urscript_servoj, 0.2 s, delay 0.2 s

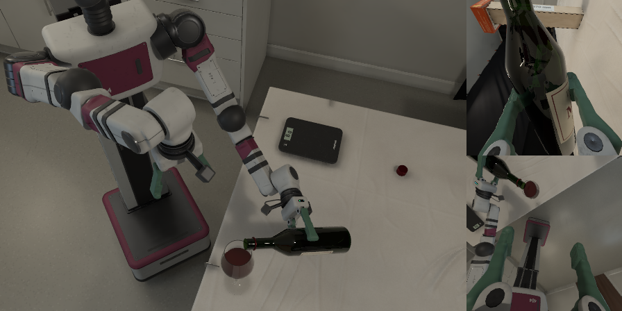R joints 116 8 3 -157 115 -161, 529 2 561, 0 0 -100, 0 -100 0, 100. L joints 31 14 34 -29 34 -32, 663 271 226, 95 -31 0, -10 -29 -95, 74. Torso joints 824. Camera 990 -131 1317, -50 28 -82, 47 88 1
servoj([2.0263, 0.1379, 0.0590, -2.7350, 2.0008, -2.8089]) # right
rq_move(0) # right
servoj([0.5324, 0.2471, 0.5890, -0.5097, 0.5904, -0.5639]) # left
rq_move(67) # left
set_torso([0.824])

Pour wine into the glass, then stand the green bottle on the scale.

servoj([0.5061, 0.2517, 0.6678, -0.5559, 0.5472, -0.5986]) # left
rq_move(102) # left
